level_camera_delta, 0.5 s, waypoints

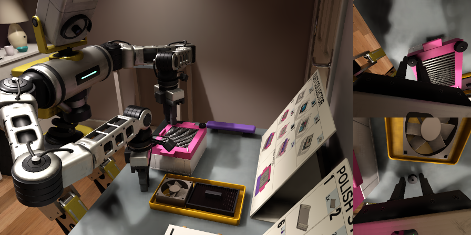R -122 536 707, -1 100 0, -1 0 -100, 36. L -46 452 943, 0 100 0, 60 0 -80, 23. Base. Camera 1351, -2 43 90, 100 6 0

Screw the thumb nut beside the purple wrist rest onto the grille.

L500500500500530500495 B500500500
